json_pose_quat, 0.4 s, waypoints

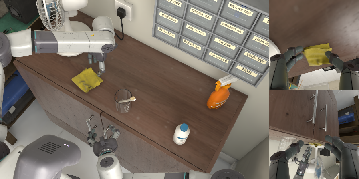R 406 111 826, 57 59 -57, -77 63 -13, 55, tips 0 -37 145, 12 36 146, -12 36 147. L 628 298 853, -21 12 -97, -54 -84 1, 59, tips 0 39 145, 12 -38 147, -12 -38 147. Camera 118 -215 1950, 41 25 -88, 53 -85 1
{"right": {"position": [0.406, 0.111, 0.826], "rotation": [0.439, -0.406, 0.788, 0.146], "gripper": 0.055, "thumb": [0.000, -0.037, 0.145], "index": [0.012, 0.036, 0.146], "middle": [-0.012, 0.036, 0.147]}, "left": {"position": [0.628, 0.298, 0.853], "rotation": [0.031, -0.953, 0.277, 0.117], "gripper": 0.059, "thumb": [0.000, 0.039, 0.145], "index": [0.012, -0.038, 0.147], "middle": [-0.012, -0.038, 0.147]}}

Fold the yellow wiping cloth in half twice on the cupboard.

{"right": {"position": [0.406, 0.110, 0.826], "gripper": 0.056}, "left": {"position": [0.654, 0.292, 0.846], "rotation": [0.022, -0.978, 0.139, 0.155], "gripper": 0.060}}
